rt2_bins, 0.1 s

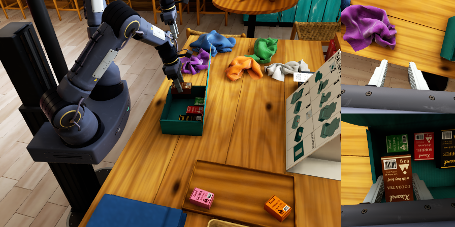R 399 174 111, 26 -1 -97, -4 -100 0, 50. L 353 435 240, 18 0 -98, 0 -100 0, 40. Base. Camera 553 -869 808, -16 76 -63, 99 13 -9

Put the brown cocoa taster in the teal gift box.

0 128 128 116 128 128 128 161 128 128 128 128 128 128 163 128 128 128
